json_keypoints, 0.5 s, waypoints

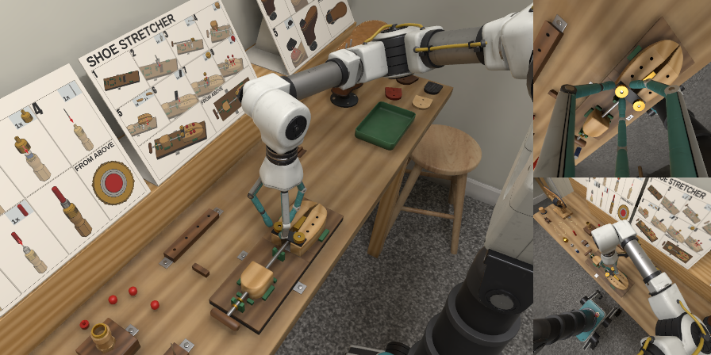R 424 -21 70, 0 0 -100, -99 -17 0, 32, tips 0 -22 199, 20 11 199, -20 11 199. Base. Camera 125 551 835, 36 -62 -69, -87 -50 0
{"arm": {"points": [423.2, -20.8, 189.6, 449.2, -16.8, 69.7, 397.8, -25.6, 69.6], "thumb": [0.0, -22.1, 199.2], "index": [19.9, 11.4, 199.3], "middle": [-19.5, 11.4, 199.2]}, "base": [0.0, 0.0, 0.000]}

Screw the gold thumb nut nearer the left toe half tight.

{"arm": {"points": [423.2, -21.4, 189.5, 427.6, 4.4, 69.6, 419.8, -47.1, 69.5], "thumb": [0.0, -21.6, 199.4], "index": [20.3, 11.5, 199.2], "middle": [-19.5, 11.8, 199.1]}}
